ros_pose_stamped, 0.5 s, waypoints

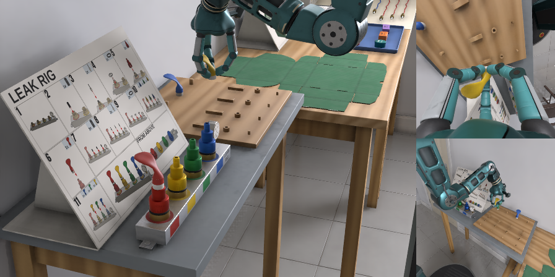R 414 -179 132, 0 0 -100, -42 91 0, 10, tips 0 -10 151, 10 6 149, -17 10 152. Base. Camera 262 1167 605, 11 -90 -43, -99 -12 0
pose: {position: {x: 0.4142, y: -0.1789, z: 0.1316}, orientation: {x: -0.217, y: 0.976, z: -0.002, w: 0.000}}
gripper: {position: 0.0104}
thumb: {thumb_x: 0.0000, thumb_y: -0.0097, thumb_z: 0.1508}
index: {index_x: 0.0098, index_y: 0.0057, index_z: 0.1489}
middle: {middle_x: -0.0169, middle_y: 0.0097, middle_z: 0.1515}
base: {forward: 0.0000, left: 0.0000, turn_left: 0.000}

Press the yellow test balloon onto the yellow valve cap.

pose: {position: {x: 0.4187, y: 0.0141, z: 0.1291}, orientation: {x: -0.234, y: 0.972, z: 0.002, w: -0.002}}
gripper: {position: 0.0120}
thumb: {thumb_x: -0.0010, thumb_y: 0.0103, thumb_z: 0.1377}
index: {index_x: -0.0122, index_y: -0.0074, index_z: 0.1329}
middle: {middle_x: 0.0131, middle_y: -0.0123, middle_z: 0.1275}
base: {forward: -0.0001, left: 0.0000, turn_left: 0.000}
